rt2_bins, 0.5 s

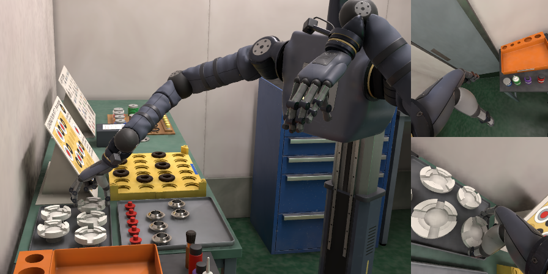R 545 -478 866, 0 0 -100, 77 -64 0, 78, tips 15 1 124, 23 94 125, 6 94 125, -10 40 60, -21 40 55. L 468 250 1272, 0 0 -100, -100 0 0, 96, tips 15 12 123, 21 -106 124, 4 -106 125, -13 -107 122, -28 -104 102. Base. Camera 1276 875 1524, -63 -72 -28, -76 65 3

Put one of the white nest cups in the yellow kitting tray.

0 87 140 153 128 128 126 87 128 128 128 128 128 128 128 128 128 128 129 125 127 129 126 128 128 128 128 128 128 0 128 128 128 128 128 128 128 128 128 128 128 128 128 128 128 128 128 128
